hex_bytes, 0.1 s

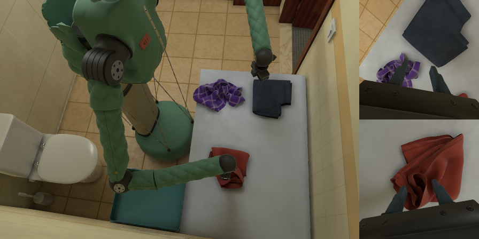R 80 1451 304, 1 100 6, 14 -7 99, 58. L 286 1363 794, 0 100 1, 38 0 -93, 50. Base. Camera 1547, -10 92 38, 99 11 0

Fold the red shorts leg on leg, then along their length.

8048168B18357FA80478A8027FC8008008008008A9800800800
